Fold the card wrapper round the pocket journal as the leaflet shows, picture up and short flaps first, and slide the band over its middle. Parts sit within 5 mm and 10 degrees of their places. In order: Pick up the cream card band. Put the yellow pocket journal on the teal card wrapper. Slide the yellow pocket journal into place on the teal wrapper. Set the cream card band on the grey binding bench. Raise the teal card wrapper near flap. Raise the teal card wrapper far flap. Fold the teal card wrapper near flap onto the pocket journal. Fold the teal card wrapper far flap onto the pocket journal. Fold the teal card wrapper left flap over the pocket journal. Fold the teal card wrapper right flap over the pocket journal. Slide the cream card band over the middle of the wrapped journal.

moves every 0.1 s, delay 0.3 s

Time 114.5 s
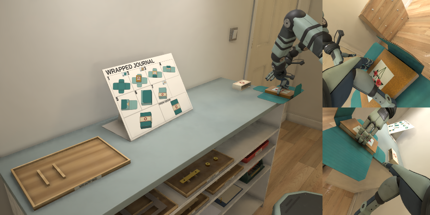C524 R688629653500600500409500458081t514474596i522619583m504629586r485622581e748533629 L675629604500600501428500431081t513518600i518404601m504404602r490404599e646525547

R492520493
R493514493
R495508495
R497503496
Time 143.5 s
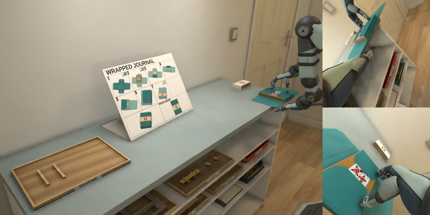C524 R669625602500600501430499571077t513496605i518585605m504585605r489585602e729521586 L661643538500600500529500404026t547413562i523380581m504369584r485378581e641529511

Le480518476
Rt501501500 L501500500500499500500e489512487
L502500501500497500500e501503503
L504499504500493500500
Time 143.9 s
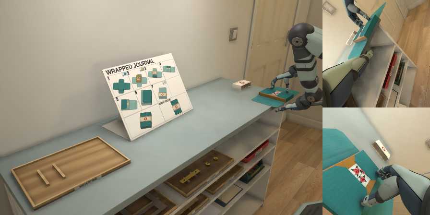C524 R669625602500600501430499571075t513497605i518585605m503585605r489585602e729521586 L661643538500600500529500404026t547413562i523380581m504369584r485378581e629537498

L505499506499490500500
L506499508499487500500
L506499510500485501500
L505498510500484501500e546495544
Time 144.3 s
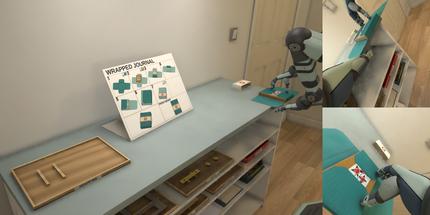C524 R669625602500600501430499571075t513497605i518585605m503585605r489585602e730521586 L662643539501600500536500407026t547413562i523380581m504369584r485378581e634536505

L505498510500484500500
L503496507500488500500
Rm500499501 L501492502
Rt500501500 L500489499
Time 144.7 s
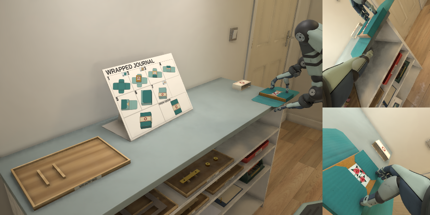C524 R669625602500600501430499571075t514497605i518585605m504584605r489585602e730521586 L664642543500600499552499415026t547413562i523380581m504369584r485378581e648533521

L500488498
Rt499501500 L500488499m500501501
L501489500501501500500m500500499
L501489501m500500499
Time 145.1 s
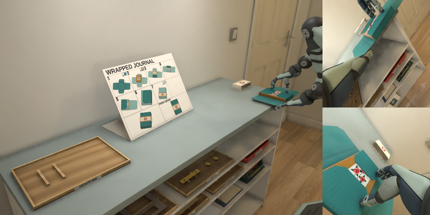C524 R669625602500600501430499571075t514497605i518585605m504585605r489585602e730521586 L664640544500600499561499421026t547413562i523380581m504370584r485378581e656530525

L501488501500501500500m500501501
L502487501500501500500i500499499
L502488502500501500500
L503489503500501500500i500499498
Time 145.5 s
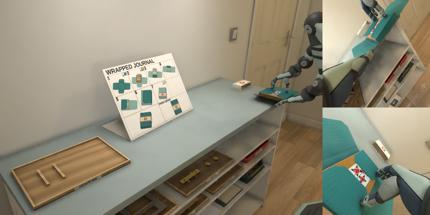C524 R669625602500600501430499571075t513498604i518585605m504585606r489585602e730521586 L664635545500600500560500420025t547413562i522380582m504370584r485378581e656525521

Rm500499500 L504489503500501500500
L505490504
L506491504500501500500i500499499
L506491505
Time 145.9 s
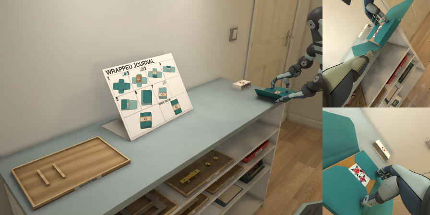C524 R669625602500600501430499571075t513498605i518585605m504585606r489585602e730521586 L665630545500600500559499419025t547413562i522380582m504371586r485378581e656520518

L507492506500501500500
L508493506
L508493506
L508495506
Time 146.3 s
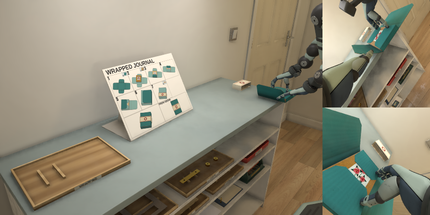C524 R669625602500600501430499571075t513498604i518585605m503585605r489585602e730521586 L667626547500600499558499419025t547413562i522380581m504371586r485378581e658516516

L508496507
L508496507
L507497507i501499500
Rm499499500 L506498505
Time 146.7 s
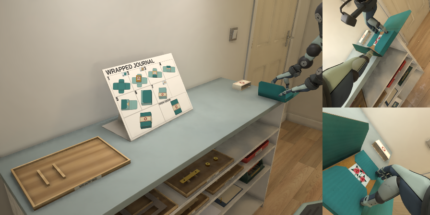C524 R669625602500600501430499571075t513498604i518585605m503585605r489585602e730521586 L670624550500600499558499418025t547413562i522380581m504371586r485378581e662514516

L504499503
L502499501
Li501501501
hold
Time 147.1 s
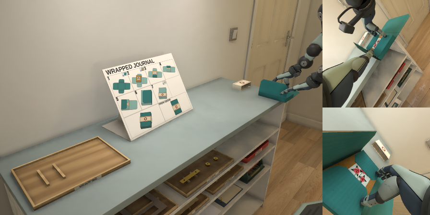C524 R669625602500600501430499571075t513498604i518585605m503585605r489585602e730521586 L673622553500600499558499418025t547413562i522379581m504371586r485378581e665514517

L501500499
Rm500499501 Li502499499
Le492505501
Le484510501
Li501501501e481512500
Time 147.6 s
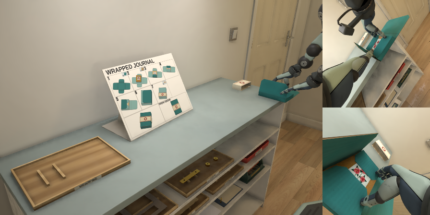C524 R669625602500600501430499571075t513498604i518585605m503585605r489585602e730521586 L673622554500600500558500418025t547413562i522380582m504371586r485378581e665513518

Rt501500500 Le486510500
L501499501500501501500i501501500
L502498503500501502500i501500498
L504498504499500503500i501498497
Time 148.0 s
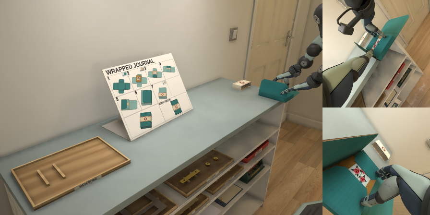C524 R669625602500600501430499571075t513498604i518585605m503585605r489585602e729521586 L673622554500600499558499418025t547413562i523379582m504371586r485378581e660516518

Rm501499500 L505498505498500503500e507502505
L505499506498500504500i500497497
L504500506497500504500e507505508
L504500507497500505500i500500499
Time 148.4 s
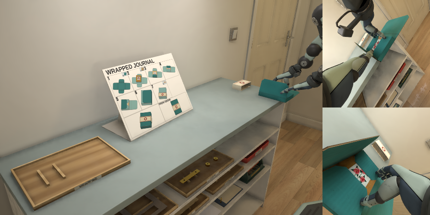C524 R669625602500600501430499571075t513498604i518585605m503585605r489585602e729521586 L673622555498600499557500418025t547413562i523380581m504371586r485378581e661517519

L505501507497501505500i501500500
L505502506497501505500
Rm500500501 L505503506497500504500i502499499
L505504505497500504500i502500500
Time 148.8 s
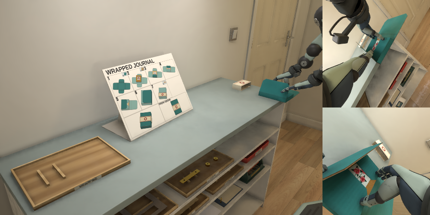C524 R669625602500600501430499571075t513497604i518585605m504584605r489585602e729521586 L675622557492600495558500418026t547413562i522378579m504371586r485378581e665518522

Rt500501501m499500501 L506505505497500505500
L505505504497500505500
Rt499501500 L504505504497500504500i502501501
L503505503497501504500e504511508
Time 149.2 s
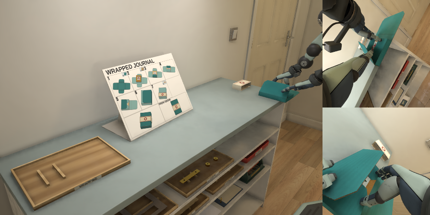C524 R669625602500600501430499571075t513498604i518585605m504585605r489585602e729521586 L676623560485598490557500418026t547413562i522378579m504371586r485378581e671520526

L503504502497501503500i502501501
L502503500498500502500e497510505
L501502500i502500501
Rm500499500
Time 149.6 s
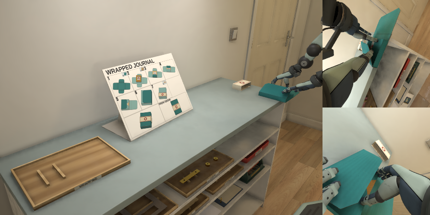C524 R669624602500600501430499571074t513498605i518585605m503585606r489585602e729521586 L678625562479597486557501418025t547413562i522379580m504371586r485378581e677523530

Li501502502
Li501502502
L500499499
Li500501501
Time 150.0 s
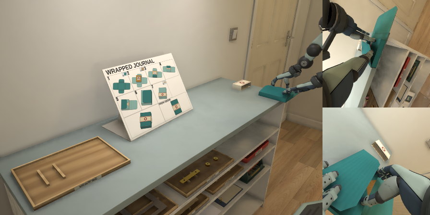C524 R669625602500600501430499571074t513498605i518585605m503585605r489585602e729521586 L678626562477596484557500418025t547413562i523379581m504371586r485378581e676526532

Rt501500500
L500500498
L499500498
hold
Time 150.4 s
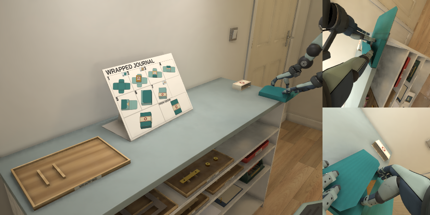C524 R669625602500600501430499571074t513498605i518585605m503585605r489585602e729521586 L678626562477596484557500418025t547413562i523380581m504371586r485378581e676526532

hold
hold
Rm499500500 L501500499i499501501
hold
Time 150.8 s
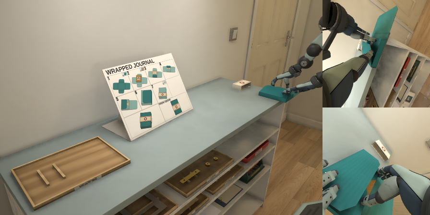C524 R669625602500600501430499571074t513498605i518585605m503585605r489585602e729521586 L678626562477596485557500418025t547413562i523380581m504371586r485378581e676526531

L501501500499500501500e497506503
Rt500500501 L501502500
L501504499499500501500
L501504499e500507503
Rt500500499 L501504499499500501500
L501503499499500501500e496509503
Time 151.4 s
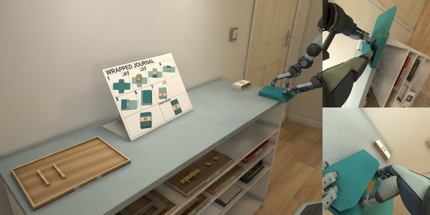C524 R669625602500600501430499571074t513498605i518585605m503585605r489585602e729521586 L678627562476596484557500418025t547413562i522380581m504371586r485378581e676527532

Rt500499499 L500502499
Rm500500501
Rt499500500 L500501499i501501502
Rt500501500
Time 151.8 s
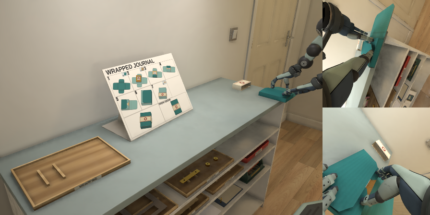C524 R669625602500600501430499571075t513498605i518585605m503585605r489585602e730521586 L679628562475595483557500418025t547413562i522380581m504371586r485378581e676530534

Li501501501
hold
Li501499499
Li500500501
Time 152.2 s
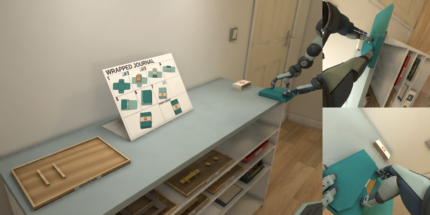C524 R669625602500600501430499571075t513498604i518585605m503585605r489585602e730521586 L679629562475595483557500418025t547413562i523380582m504371586r485378581e675531534

hold
L500500500i500500501
hold
hold
